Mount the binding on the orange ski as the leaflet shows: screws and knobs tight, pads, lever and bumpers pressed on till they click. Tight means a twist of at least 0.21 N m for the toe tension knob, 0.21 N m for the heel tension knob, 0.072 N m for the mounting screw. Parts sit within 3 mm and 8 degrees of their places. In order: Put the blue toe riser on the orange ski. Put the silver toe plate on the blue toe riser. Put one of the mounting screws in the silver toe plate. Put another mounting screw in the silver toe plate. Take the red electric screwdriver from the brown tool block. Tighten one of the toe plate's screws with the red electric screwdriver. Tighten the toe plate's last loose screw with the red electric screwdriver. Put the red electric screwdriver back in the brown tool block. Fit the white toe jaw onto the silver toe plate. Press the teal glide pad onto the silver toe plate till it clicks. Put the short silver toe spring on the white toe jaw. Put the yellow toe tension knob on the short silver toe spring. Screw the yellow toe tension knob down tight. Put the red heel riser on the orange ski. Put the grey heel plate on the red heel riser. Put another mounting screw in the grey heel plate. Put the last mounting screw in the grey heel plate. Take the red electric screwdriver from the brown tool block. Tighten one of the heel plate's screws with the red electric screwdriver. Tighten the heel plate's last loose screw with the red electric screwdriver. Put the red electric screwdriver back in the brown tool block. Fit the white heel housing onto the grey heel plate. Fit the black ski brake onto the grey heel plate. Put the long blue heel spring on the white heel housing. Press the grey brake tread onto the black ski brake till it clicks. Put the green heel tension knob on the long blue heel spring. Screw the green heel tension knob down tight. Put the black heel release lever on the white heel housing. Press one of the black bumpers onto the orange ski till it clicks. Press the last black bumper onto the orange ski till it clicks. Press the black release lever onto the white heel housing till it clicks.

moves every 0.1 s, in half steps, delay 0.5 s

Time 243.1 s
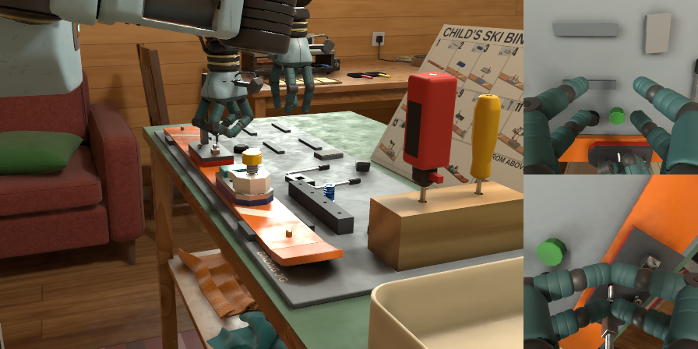C518 R483566514500600501435500424000t518495608i519506608m481508609r481493610e497506445 L516553535500600500534500406039t519528631i519472631m481472631r481528631e445495575

R499494502
hold
hold
hold
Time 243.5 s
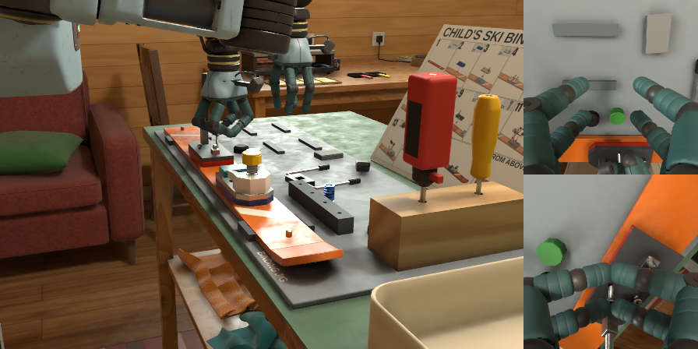C518 R483565514499600500435500424000t518495608i519506608m481508610r481492610e497505445 L516553535500600500534500406039t519528631i519472631m481472631r481528631e445495575

hold
R501504504
R501508504
R501512504
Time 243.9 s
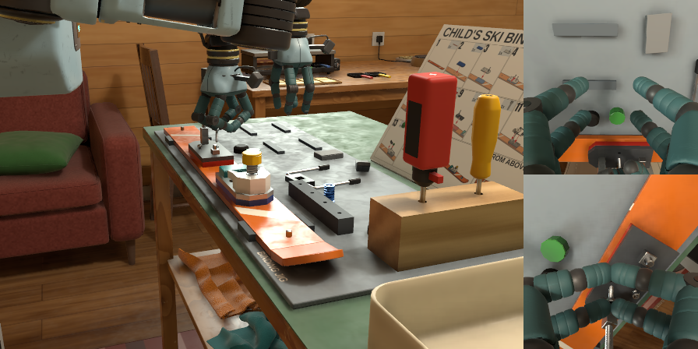C518 R483563514500600500435500424000t518495608i519506608m481508610r481492610e497504445 L516553535500600500534500406039t519528631i519472631m481472631r481528631e445495575

R501514504
R499514504
R499516504
R499516502
R499514502
hold
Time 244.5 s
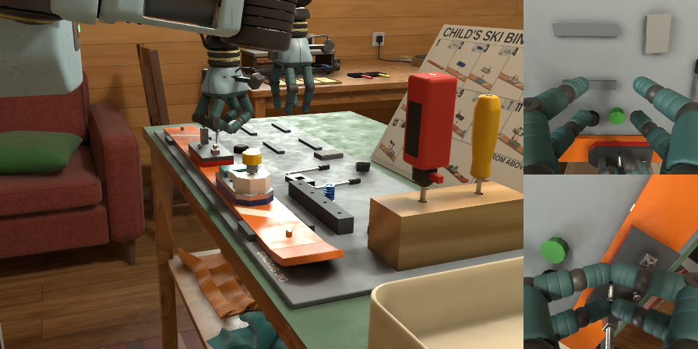C518 R484564514500600500435500424000t518495608i519506608m481508610r481492610e497505445 L516553535500600500534500406039t519528631i519472631m481472631r481528631e445495575

R499506504
hold
hold
hold
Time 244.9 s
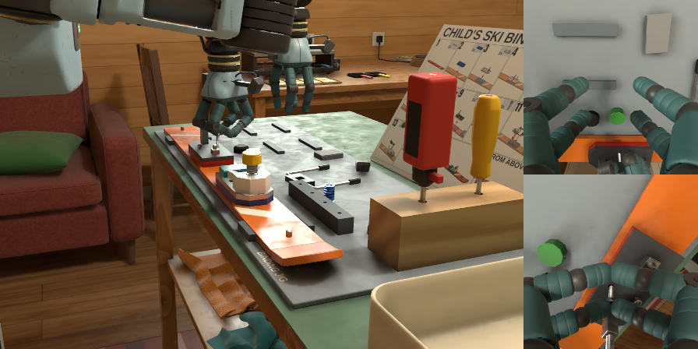C518 R484566514500600500435500424000t518495608i519506608m481508610r481492610e497506445 L516553535500600500534500406039t519528631i519472631m481472631r481528631e445495575

R499508504
R499514504
R499514504
hold
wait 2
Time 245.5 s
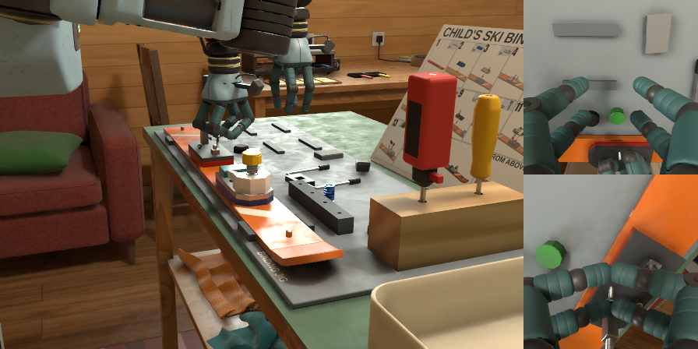C518 R484567514500600500435500424000t518495608i519506608m481508610r481492610e497506444 L516553535500600500534500406039t519528631i519472631m481472631r481528631e445495575

hold
hold
R499512502
R499520502
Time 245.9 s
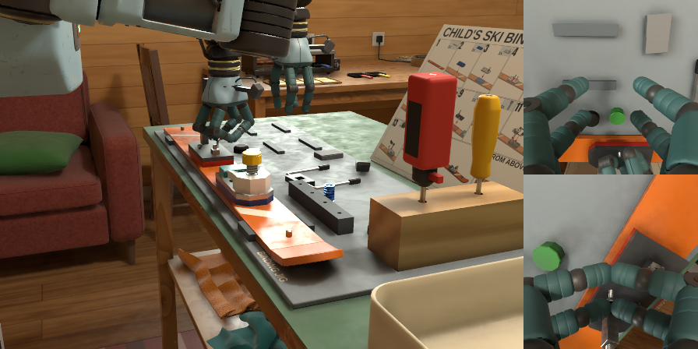C518 R484568514500600500435500424000t518495608i519506608m481508610r481492610e497507445 L516553535500600500534500406039t519528631i519472631m481472631r481528631e445495575

R499520502
R499514504
hold
Rr500506495
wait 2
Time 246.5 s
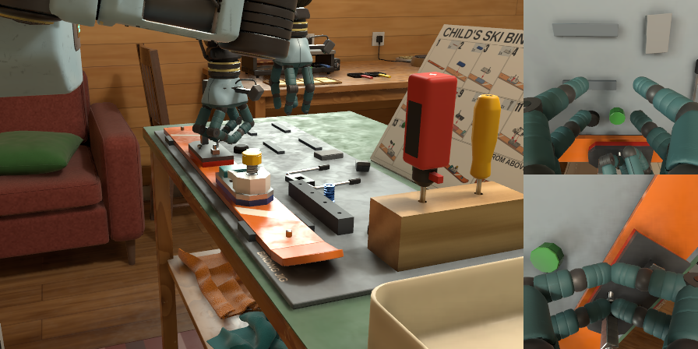C518 R484570513500600500435500424000t518495608i519506608m481508610r481493610e497507444 L516553535500600500534500406039t519528631i519472631m481472631r481528631e445495575

R499502504t500502499i500497498m500496497r500505496
Rt500498499i500501499m500500498r500501497
R499500504t500494501i500505501m500505500r500497499
Rt500493501i500506501m500506500r500495499
Rm500506501r500495500
R499498502
R507482492
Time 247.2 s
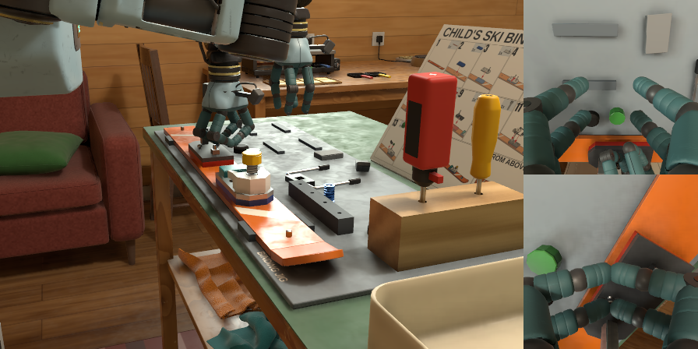C518 R484571514499600500435500424000t518494608i519507608m481507609r481492610e497508444 L516553535500600500534500406039t519528631i519472631m481472631r481528631e445495575

R518464476498498499500
R540446443498494499500
R562438412498492499500
R578434388500492500500
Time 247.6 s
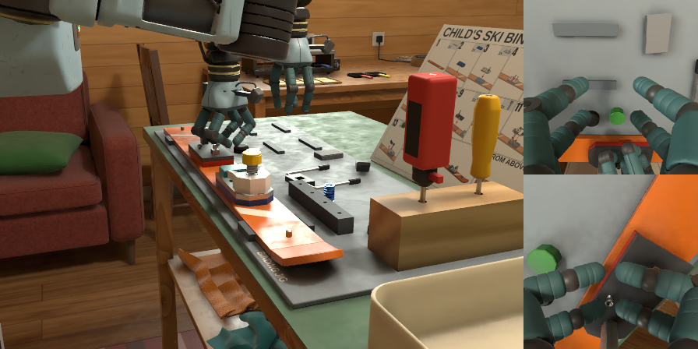C518 R484570514500600500435500424008t518488609i519512609m481512609r481488609e497508444 L516553535500600500534500406039t519528631i519472631m481472631r481528631e445495575

R584432375500490500500
R588430370498490499500
R586430367498488499500
R588428368498490499500
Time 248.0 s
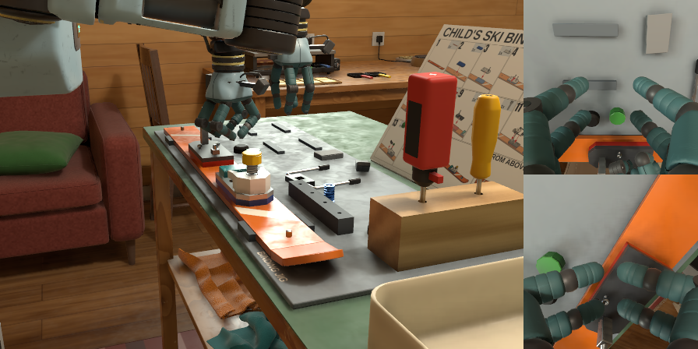C518 R487565508500600500436500423010t518487609i519513609m481513609r481487609e499505441 L516553535500600500534500406039t519528631i519472631m481472631r481528631e445495575

R588428368498490501500
R588428368498490501500
R588428368496488501500
R588428368496488499500
